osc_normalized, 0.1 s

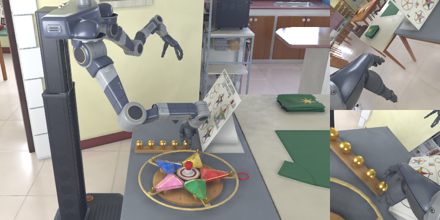R 473 -125 824, 0 0 -100, -27 96 0, 50, tips 15 14 124, 24 79 126, 7 80 125, -10 40 66, -22 39 59. L 420 631 999, -1 0 -100, -90 43 0, 96, tips 15 12 123, 21 -106 124, 4 -106 125, -13 -107 122, -28 -104 102. Base. Camera 352 -1539 1650, 1 90 -43, 100 -1 1

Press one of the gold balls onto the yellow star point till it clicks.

[0.002, 0.000, -0.007, -0.001, 0.004, 0.001, 0.33, 0.000, 0.050, 0.000, 0.000, -0.050, 0.000, 0.000, -0.044, 0.000, 0.000, 0.000, 0.000, 0.000, 0.000, 0.000, 0.000, 0.000, 0.000, 0.000, 0.000, 0.000, -1.00, 0.000, 0.000, 0.000, 0.000, 0.000, 0.000, 0.000, 0.000, 0.000, 0.000, 0.000, 0.000, 0.000, 0.000, 0.000, 0.000, 0.000, 0.000]
